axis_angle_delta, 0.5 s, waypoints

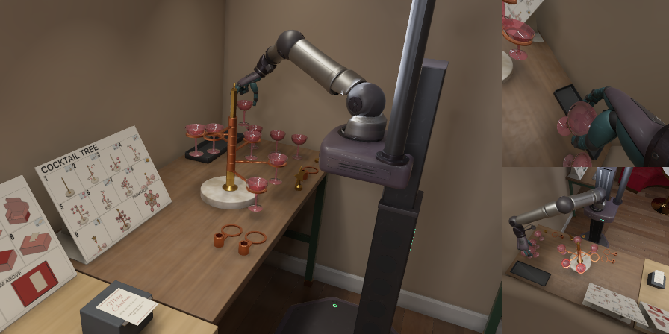R 628 -353 258, 0 0 -100, 88 48 0, 66, tips 15 7 125, 24 89 126, 7 88 125, -10 43 56, -22 42 51. Base. Camera -151 1326 775, 37 -84 -41, -90 -42 6

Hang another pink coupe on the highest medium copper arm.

position: 2.6 16.7 10.6; rotation: 0.14 0.10 0.98 2.4; gripper: 5.1; thumb: 0.0 1.1 0.0; index: 0.0 -0.4 0.0; middle: 0.0 -0.7 -0.1; ring: 0.0 -0.1 0.0; little: 0.1 0.0 0.0
base: 0.0 0.0 0.0
